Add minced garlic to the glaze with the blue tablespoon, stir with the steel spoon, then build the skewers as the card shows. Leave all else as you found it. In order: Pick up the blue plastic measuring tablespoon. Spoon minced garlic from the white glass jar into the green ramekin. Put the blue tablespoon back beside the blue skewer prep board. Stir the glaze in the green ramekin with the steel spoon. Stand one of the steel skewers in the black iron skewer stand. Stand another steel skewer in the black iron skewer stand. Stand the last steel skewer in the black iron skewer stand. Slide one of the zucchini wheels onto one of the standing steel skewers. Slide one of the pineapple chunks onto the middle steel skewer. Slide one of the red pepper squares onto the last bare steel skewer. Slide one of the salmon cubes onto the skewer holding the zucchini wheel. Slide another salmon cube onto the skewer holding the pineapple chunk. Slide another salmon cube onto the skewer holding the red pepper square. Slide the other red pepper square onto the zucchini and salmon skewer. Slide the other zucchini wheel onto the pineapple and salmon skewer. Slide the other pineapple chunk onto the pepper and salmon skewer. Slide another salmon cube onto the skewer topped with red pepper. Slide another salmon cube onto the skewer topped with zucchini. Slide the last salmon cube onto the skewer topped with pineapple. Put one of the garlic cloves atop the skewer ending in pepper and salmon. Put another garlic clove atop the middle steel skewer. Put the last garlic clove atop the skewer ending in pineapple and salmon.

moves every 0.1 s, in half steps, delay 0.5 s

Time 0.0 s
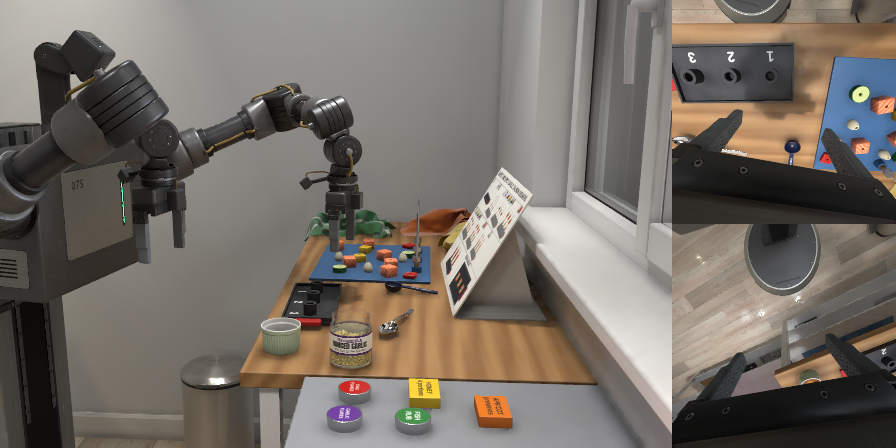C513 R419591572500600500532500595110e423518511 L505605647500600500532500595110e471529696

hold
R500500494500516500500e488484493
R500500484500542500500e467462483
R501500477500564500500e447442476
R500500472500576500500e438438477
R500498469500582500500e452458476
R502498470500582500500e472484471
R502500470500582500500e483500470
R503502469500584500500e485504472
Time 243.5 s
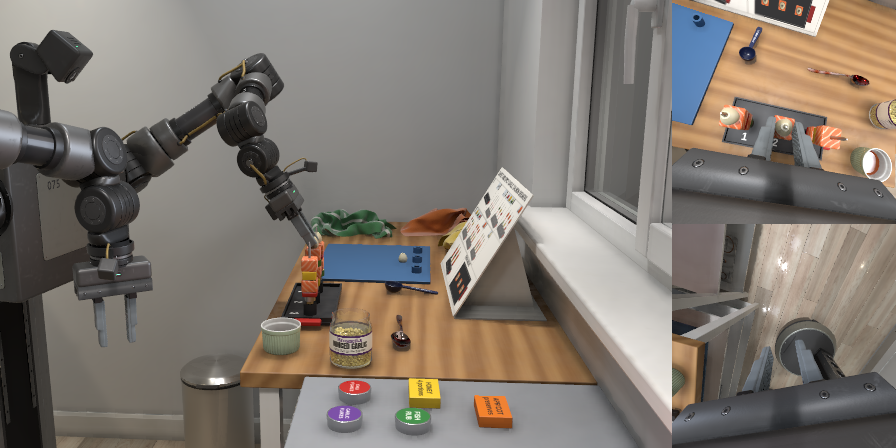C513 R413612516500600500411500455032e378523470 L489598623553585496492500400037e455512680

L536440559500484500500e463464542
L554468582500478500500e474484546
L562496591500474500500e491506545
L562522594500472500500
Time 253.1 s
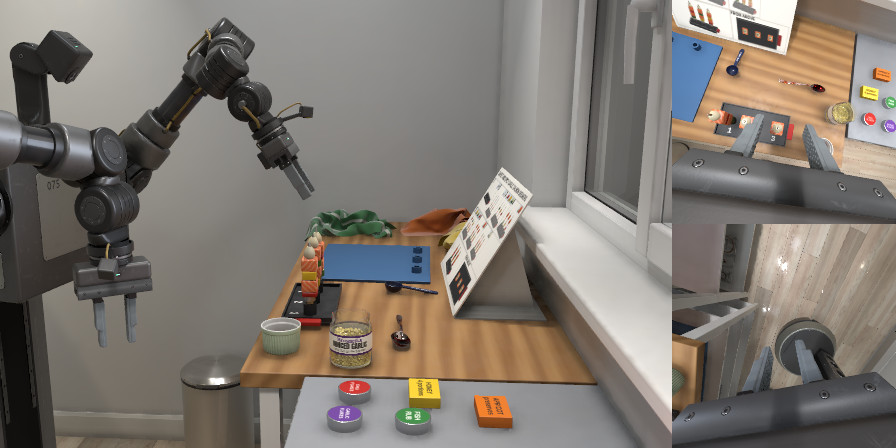C513 R413612516500600500411500455032e378523470 L487566604553585496492500400055e438492665

hold
L500500500
hold
hold
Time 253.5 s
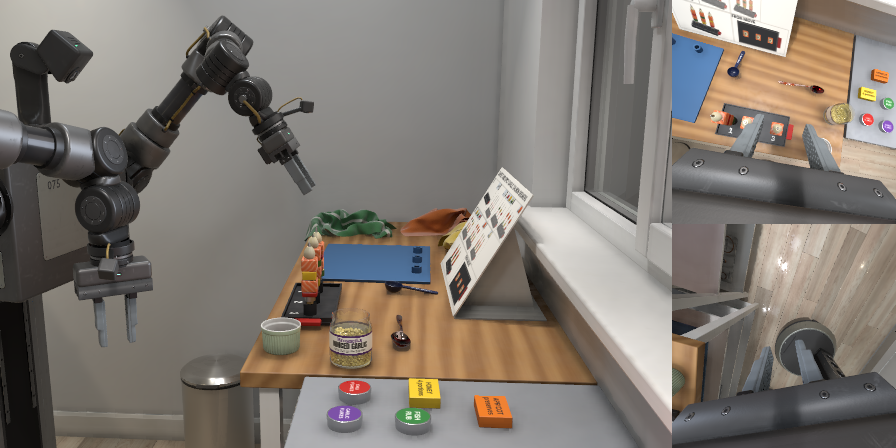C513 R413612516500600500411500455032e378523470 L488566604553585496492500400055e438492665

hold
hold
hold
hold
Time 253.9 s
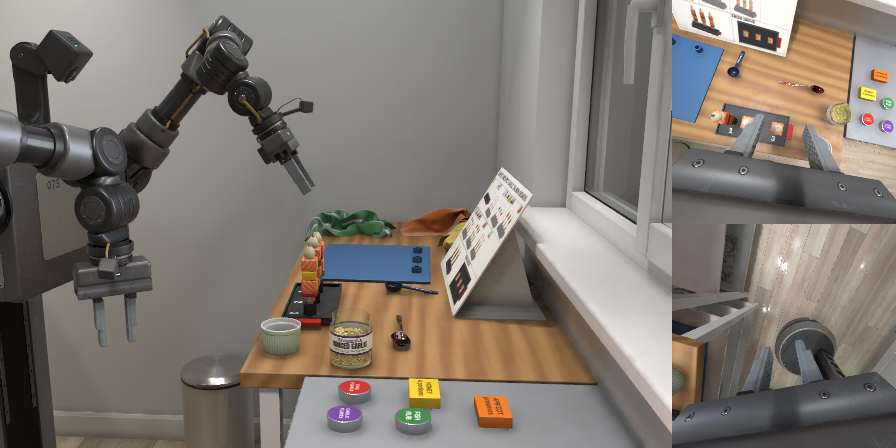C513 R413612516500600500411500455032e378523469 L487566604553585496492500400055e438492665

hold
hold
hold
hold
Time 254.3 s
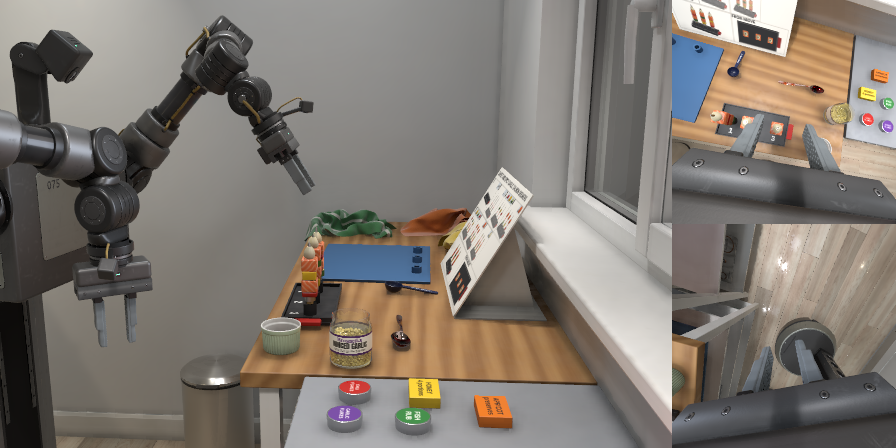C513 R413612516500600500411500455032e378523469 L487566604553585496492500400055e438492665

hold
hold
hold
hold
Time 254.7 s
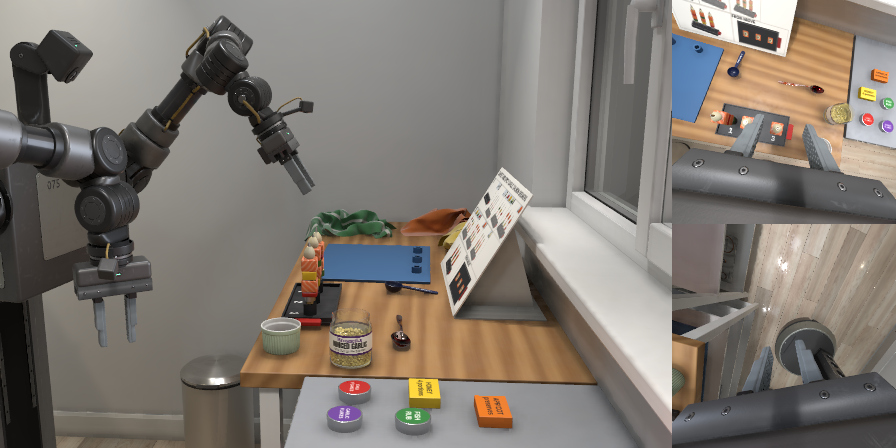C513 R413612516500600500411500455032e378523469 L487566604553585496492500400055e438492665

done
